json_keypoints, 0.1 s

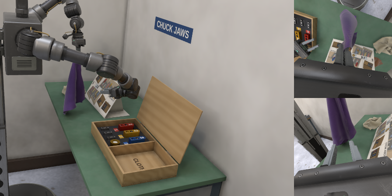R 507 -83 226, -61 75 -25, 77 63 0, 35. L 376 79 398, 6 -9 -99, -8 99 -10, 2. Base. Camera -34 -1774 880, 42 84 -35, 91 -40 12
{"right": {"points": [580.6, -172.9, 256.2, 486.0, -100.3, 225.7, 528.4, -65.7, 225.6]}, "left": {"points": [368.7, 90.7, 516.8, 375.1, 90.2, 396.5, 376.9, 68.6, 398.7]}, "base": [0.0, 0.0, 0.000]}

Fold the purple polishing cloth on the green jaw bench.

{"right": {"points": [580.3, -173.1, 256.4, 485.7, -100.5, 225.8, 528.2, -65.9, 225.7]}, "left": {"points": [368.8, 90.7, 517.1, 375.3, 89.5, 396.9, 376.9, 69.2, 398.9]}}
